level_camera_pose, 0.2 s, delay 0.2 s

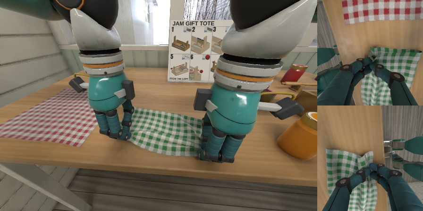R 101 201 129, 0 100 0, -15 0 -99, 0, tips 0 -7 146, 12 5 147, -12 6 148. L -85 200 175, 0 100 0, 26 0 96, 0, tips 0 8 146, 12 -4 148, -12 -2 147. Base. Head 5 35. Camera 219, 0 57 82, 100 0 0
R525550282500600500485500401000t500500500i500500500m500500500 L479550294500600500526500596000t500500500i500500500m500500500 B500500500 E500500

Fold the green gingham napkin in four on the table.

R525549283500600500485500401000t500511495i500491497m500491496 L479549295500600500526500597000t500489495i500510496m500508497
